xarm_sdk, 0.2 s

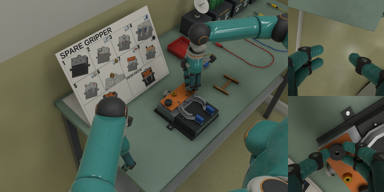R 501 -132 85, 0 0 -100, -88 48 0, 18, tips 0 -18 145, 12 18 147, -12 16 147. L 420 307 139, 0 0 -100, -98 -22 0, 40, tips 0 29 145, 12 -28 147, -12 -28 146. Base. Camera 79 566 915, 45 -48 -75, -71 -71 3
right.set_servo_cartesian([501.4, -131.8, 84.7, -179.8, 0.2, -118.9])
right.set_gripper_position(119)
right.move_thumb(0.0, -17.5, 145.4)
right.move_index(11.5, 18.1, 146.6)
right.move_middle(-11.5, 16.3, 146.5)
left.set_servo_cartesian([420.3, 307.0, 138.7, -179.9, 0.1, -77.5])
left.set_gripper_position(269)
left.move_thumb(0.0, 29.2, 145.1)
left.move_index(11.5, -27.6, 146.5)
left.move_middle(-11.5, -28.1, 146.3)
base.move(0.0, 0.0, 0.0)

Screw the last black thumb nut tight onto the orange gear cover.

right.set_servo_cartesian([500.3, -131.9, 84.7, -180.0, 0.0, -147.5])
right.set_gripper_position(19)
right.move_thumb(0.0, -6.1, 140.9)
right.move_index(11.5, 8.8, 143.9)
right.move_middle(-11.5, 8.7, 143.3)
left.set_servo_cartesian([420.2, 307.1, 138.6, -179.9, 0.1, -77.5])
left.set_gripper_position(274)
left.move_thumb(0.0, 29.3, 145.0)
left.move_index(11.5, -28.0, 146.4)
left.move_middle(-11.5, -28.3, 146.3)
base.move(0.1, 0.0, 0.0)
